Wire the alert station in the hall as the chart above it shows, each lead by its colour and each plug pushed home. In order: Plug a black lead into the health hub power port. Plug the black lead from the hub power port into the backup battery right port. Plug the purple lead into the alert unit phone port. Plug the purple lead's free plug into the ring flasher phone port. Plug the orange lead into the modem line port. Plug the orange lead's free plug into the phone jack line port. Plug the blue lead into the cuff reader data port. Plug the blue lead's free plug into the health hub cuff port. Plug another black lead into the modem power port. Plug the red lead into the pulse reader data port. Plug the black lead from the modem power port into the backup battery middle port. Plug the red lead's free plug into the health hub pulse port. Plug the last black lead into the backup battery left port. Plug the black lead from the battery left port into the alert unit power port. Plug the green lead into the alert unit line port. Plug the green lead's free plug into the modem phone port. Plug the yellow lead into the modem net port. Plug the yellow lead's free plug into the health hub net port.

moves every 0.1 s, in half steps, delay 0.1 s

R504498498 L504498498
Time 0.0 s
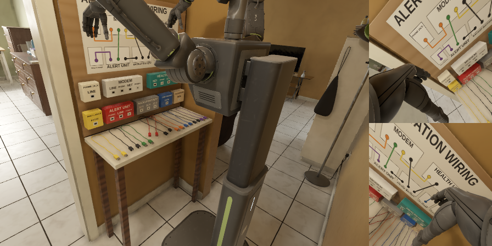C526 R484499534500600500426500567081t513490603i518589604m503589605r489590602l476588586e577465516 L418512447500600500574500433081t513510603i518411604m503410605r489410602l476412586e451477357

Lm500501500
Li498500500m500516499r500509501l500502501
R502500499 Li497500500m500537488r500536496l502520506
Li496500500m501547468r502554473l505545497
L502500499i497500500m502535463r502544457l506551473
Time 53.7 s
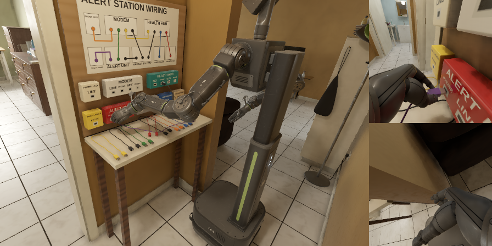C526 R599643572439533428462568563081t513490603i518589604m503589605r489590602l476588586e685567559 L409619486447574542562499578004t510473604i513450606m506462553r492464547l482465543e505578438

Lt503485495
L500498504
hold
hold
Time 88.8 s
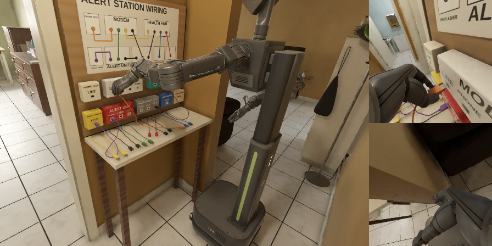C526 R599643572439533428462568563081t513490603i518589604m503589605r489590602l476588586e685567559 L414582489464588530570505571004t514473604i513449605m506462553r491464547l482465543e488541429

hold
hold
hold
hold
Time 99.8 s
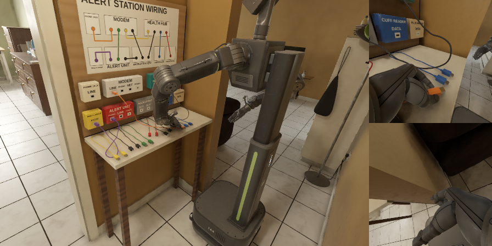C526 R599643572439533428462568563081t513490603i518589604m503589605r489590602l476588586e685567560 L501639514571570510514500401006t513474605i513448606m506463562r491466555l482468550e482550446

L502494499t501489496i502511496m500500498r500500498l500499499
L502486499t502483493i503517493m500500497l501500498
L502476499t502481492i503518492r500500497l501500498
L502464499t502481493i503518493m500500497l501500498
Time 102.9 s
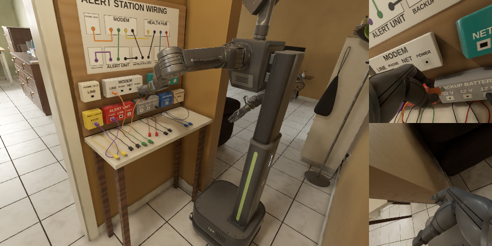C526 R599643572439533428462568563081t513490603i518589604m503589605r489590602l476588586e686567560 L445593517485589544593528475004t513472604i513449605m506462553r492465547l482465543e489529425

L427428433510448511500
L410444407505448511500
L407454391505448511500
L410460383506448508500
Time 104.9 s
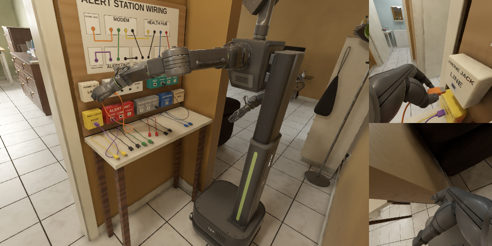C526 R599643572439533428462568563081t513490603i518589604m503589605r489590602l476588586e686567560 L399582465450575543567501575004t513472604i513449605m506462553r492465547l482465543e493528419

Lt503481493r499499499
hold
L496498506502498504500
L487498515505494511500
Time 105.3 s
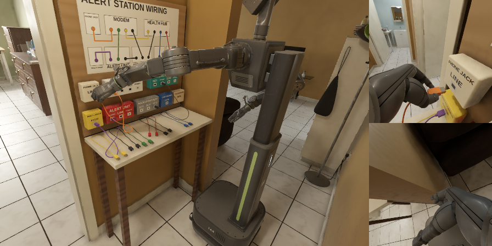C526 R599643572439533428462568563081t513490603i518589604m503589605r489590602l476588586e686567560 L399582465450575543567501575004t513472604i513449605m506462553r491464547l482465543e493528419

L483498521505494511500
L485498520
L490498511
hold
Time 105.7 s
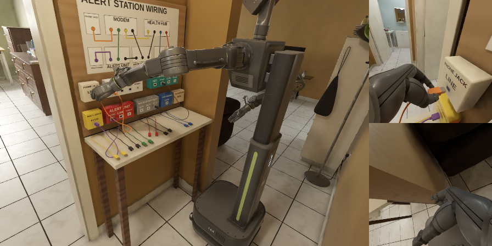C526 R599643572439533428462568563081t513490603i518589604m503589605r489590602l476588586e686567560 L396582468446572544564502577004t513472604i513449605m506462553r491464547l482465543e490528422

hold
hold
L503498501
L502496504
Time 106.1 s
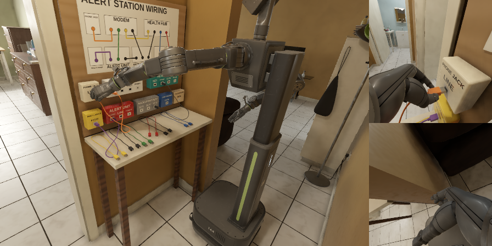C526 R599643572439533428462568563081t513490603i518589604m503589605r489590602l476588586e686567560 L395582469445571544564502577004t513472604i513449605m506462553r491464547l482465543e490528423

L500496504
L496496506
L495498509501496502500
L495498509501494502500
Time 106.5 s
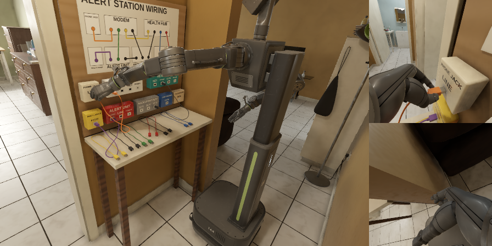C526 R599643572439533428462568563081t513490603i518589604m503589605r489590602l476588586e686567560 L394582469445571544564502577004t513472604i513449605m506462553r491464547l482465543e489528424

L499498507500494500500
hold
hold
hold
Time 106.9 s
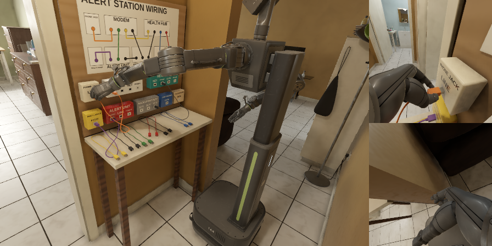C526 R599643572439533428462568563081t513490603i518589604m503589605r489590602l476588586e686567560 L394582470444571542562502579004t513472604i513449605m506462553r491464547l482465543e488528425

L494500507499496503500
L491500513500494504500t504480492i504520491
L490500516500492504500
L490500516500492504500
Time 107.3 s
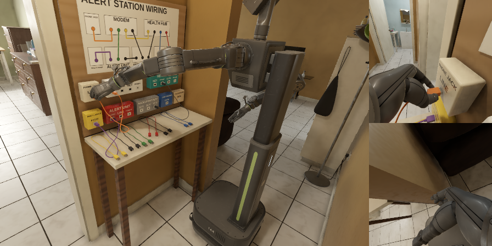C526 R599643572439533428462568563081t513490603i518589604m503589605r489590602l476588586e686567560 L393582471442571540560503580004t512472604i513449605m506462553r491464547l482465543e487529427

L490502516
L488502517501496502500
L489502514501498502500
Lt507482493
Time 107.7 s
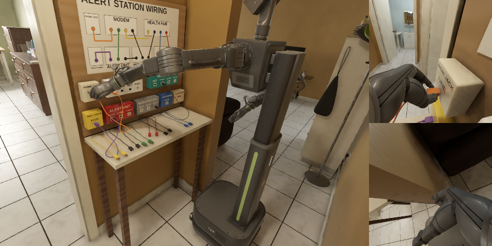C526 R599642572439533428462568563081t513490603i518589604m503589605r489590602l476588586e686567560 L392582472439570538556504583003t511471603i513448605m506462553r491464547l482465543e486529429

hold
hold
hold
L499500507t507484494i504519492
L502500504t503492498i501509497
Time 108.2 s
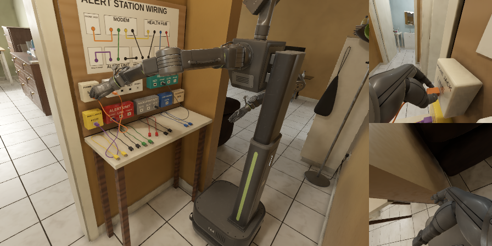C526 R599643572439533428462568563081t513490603i518589604m503589605r489590602l476588586e686567560 L392582472439569538556504583003t511471603i513448605m506462553r491464547l482465543e486529429

L502500504t499500500i499500500
L502500504t499501500i496499500
L504498500t500502500i499499500
L507496497t500503500i499499499
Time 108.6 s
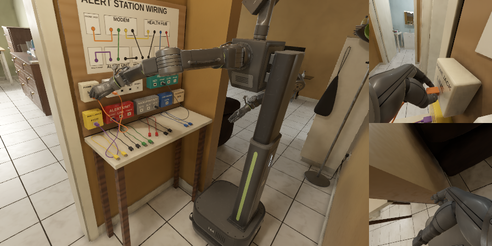C526 R599643572439533428462568563081t513490603i518589604m503589605r489590602l476588586e686567559 L392582472439569538556504583005t510471604i513445606m506462553r491464547l482465543e486529429

L512488492t500505500i499498499
L517482490t501507500i500495499m500501504r500501503l500500501
L525474486t502506501m500502506l500501505
L529470482i500498500m499501507r500502506l500501504
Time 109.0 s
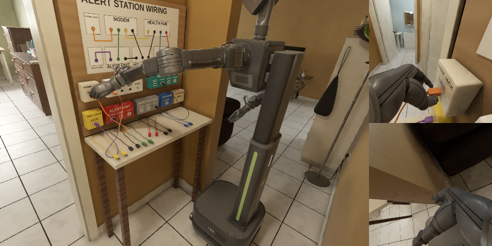C526 R598643572439533428462568563081t513490603i518589604m503590605r489590602l476588586e686567560 L394581471439569538556504582011t511476604i512443605m506462553r491464547l482465543e487529427

L535466477t501502501m499500505r500500504l500501502
L540462472m500500504r500500503l500500501
L556460463499502498500t500501500m500500502l501500501
L572462464497510495500r500500502
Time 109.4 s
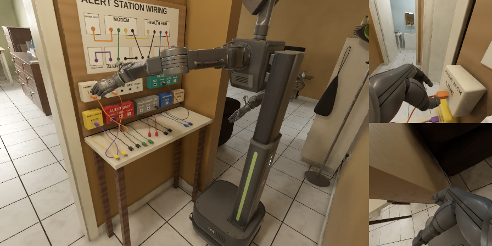C526 R599643572439533428462568563081t513490603i518589604m503589605r489590602l476588586e686567560 L399575468439569538556504583016t512480605i513440605m505464561r491465553l481467547e492527420

L593478496492530484500m500500501l500500501
L610496537485552474500l500500501
L618508564480568467500r500501501l500500501e547498463
L617510571478576468500e539502471
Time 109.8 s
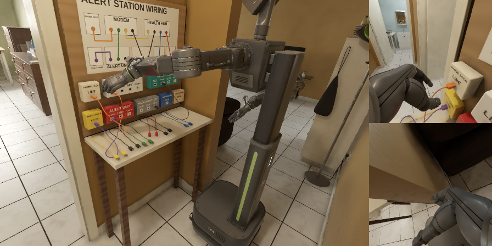C526 R599643572439533428462568563081t513490603i518589604m503589605r489590602l476588586e686567560 L415571466451576543569503573017t512481605i513440605m505464562r491465555l481466548e502526410

L612510569480582472500
L609508568482584475500l501500501
L604510566484586479500
L600516568484586481500
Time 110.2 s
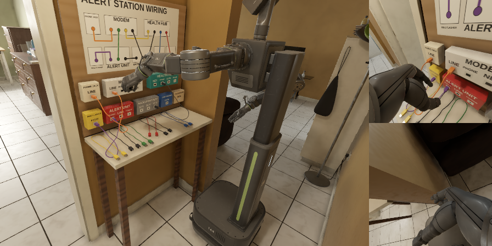C526 R599643572439533428462568563081t513490603i518589604m503589605r489590602l476588586e686567560 L437573479488587547594495532017t512481605i513440605m505464562r491466555l482467549e508526405

L598528567487586482500l500501500
L595538566487586482500
L594544564490586483500
L595546561492586484500
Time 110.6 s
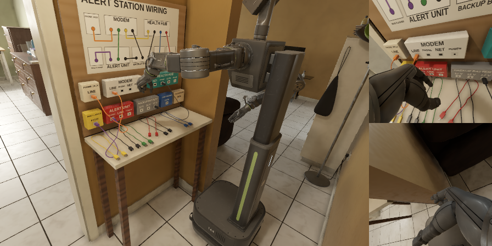C526 R599643572439533428462568563081t513490603i518589604m503589605r489590602l476588586e686567560 L456578491521591536597485481017t512481605i513440605m505464562r491467555l482467550e507525406

L596548559496588486500
L599548555500588487500
L601546554503588488500
L600542557507586488500
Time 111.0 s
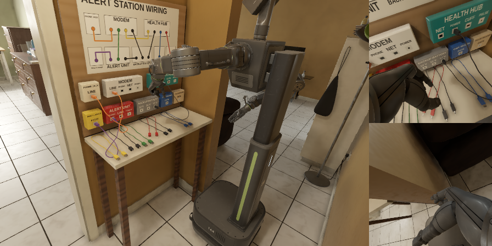C526 R599643572439533428462568563081t513490603i518589604m503589605r489590602l476588586e686567560 L473587501543589514572476435017t512481605i513440605m505464562r491467555l482467550e500526412

L601542556512586488500
L602540554515586489500e445522572
L605540550518584487500
L608542547520584486500
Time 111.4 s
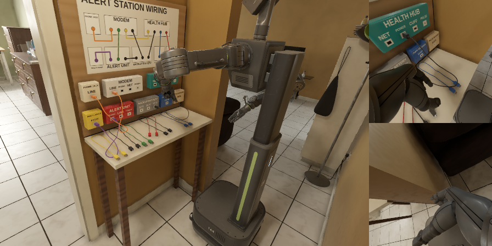C526 R599643572439533428462568563081t513490603i518589604m503589605r489590602l476588586e686567560 L492594511551586493526477406017t512481605i513440605m505464562r491467555l482467550e490529423

L612546545523582483500
L613552542524580480500
L602574529519574475500
L586598513514568474500e486580606
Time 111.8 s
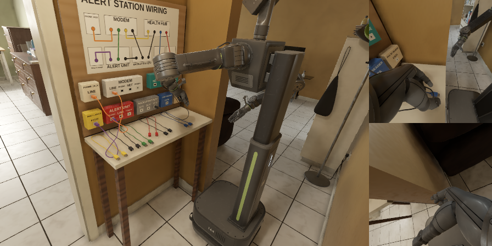C526 R599643572439533428462568563081t513490603i518589604m503589605r489590602l476588586e686567560 L511603519551583477473490404017t512481605i513440605m505464562r491467555l482467550e482537439

L555622494503552474500e500584595
L521626488494536478500e511582585
L478598506492520488500e512562574
L446558532494508496500e508538569
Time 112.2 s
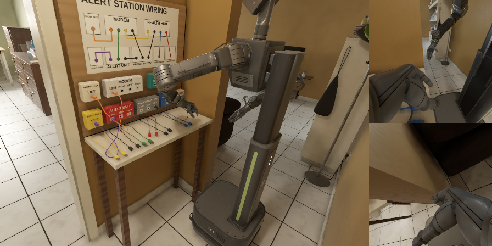C526 R599643573439533428462568563081t513490603i518589604m503589605r489590602l476588586e686567560 L522623520553575462441501419017t512481605i513440605m505464562r491467555l482467550e481552457

L436522548499500503500
L444502546
L465496530
hold
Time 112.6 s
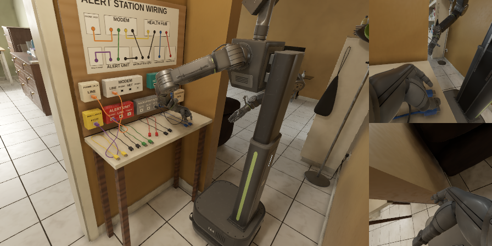C526 R599643573439533428462568563081t513490603i518589604m503589605r489590602l476588586e686567560 L512630526554573458438500421017t512481605i513440605m505464562r491467555l482467550e482557468

L496498502
hold
hold
hold
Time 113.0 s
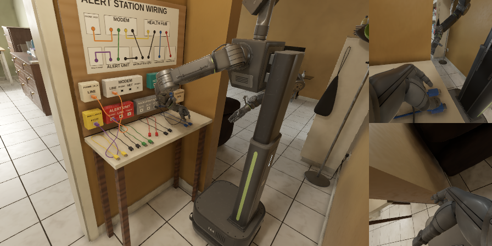C526 R599643572439533428462568563081t513490603i518589604m503589605r489590602l476588586e686567560 L510630528553574459438500421017t512481605i513440605m505464562r491467555l482467550e482557469

hold
hold
L499500498
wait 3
L522518510501496502500
L542536518504494503500
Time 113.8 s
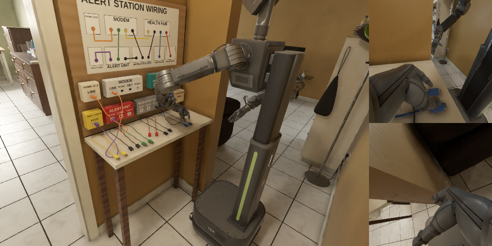C526 R599643572439533428462568563081t513490603i518589604m503589605r489590602l476588586e686567560 L510630528553574459439500421017t512481605i513440605m505464562r491467555l482467550e482557469

L537542518
L519534511
L504524503
L500518500t500497500i500502500
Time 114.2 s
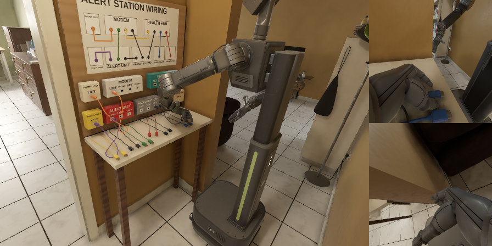C526 R599643573439533428462568563081t513490603i518589604m503589605r489590602l476588586e686567560 L515637531553575461441500420017t512481605i513440605m505464562r491467555l482467550e484562472

L501510497t500495500i500504500
Lt500495500i500504500
L503502496t500495500i500504500
Lt500496500i500504500
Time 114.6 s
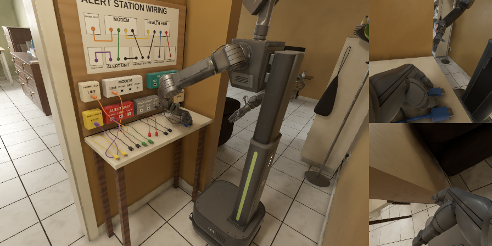C526 R599643572439533428462568563081t513490603i518589604m503589605r489590602l476588586e686567560 L515639531553575461441500420010t512476605i513444605m505464562r491467555l482467550e485563473

L503500496t500496500i500504500
L503500496t500496500i500504500
L503498496t500499500
L503494496t501493498i501507498m500500499
